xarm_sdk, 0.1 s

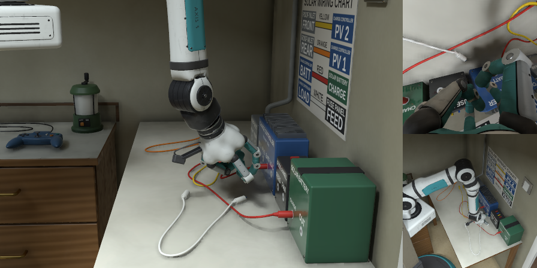R 516 -204 69, 56 13 -82, 80 18 57, 41, tips 0 28 100, 26 -8 108, 17 24 147, -17 23 147, -25 -8 109. Base. Camera -28 -1052 456, 45 85 -28, 89 -46 0
arm.set_servo_cartesian([516.4, -204.3, 69.1, 145.2, -0.2, 102.9])
arm.set_gripper_position(221)
arm.move_thumb(0.0, 28.0, 100.4)
arm.move_index(25.6, -8.1, 108.0)
arm.move_middle(16.9, 23.6, 146.8)
arm.move_ring(-17.2, 23.1, 146.8)
arm.move_little(-25.4, -8.5, 108.7)
base.move(0.0, 0.0, 0.0)

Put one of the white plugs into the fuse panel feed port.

arm.set_servo_cartesian([511.3, -205.0, 58.7, 145.2, -0.2, 102.9])
arm.move_thumb(0.0, 28.0, 100.3)
arm.move_index(25.7, -8.1, 107.9)
arm.move_ring(-17.1, 23.0, 146.9)
arm.move_little(-24.7, -8.2, 108.7)
base.move(-0.1, 0.0, 0.0)
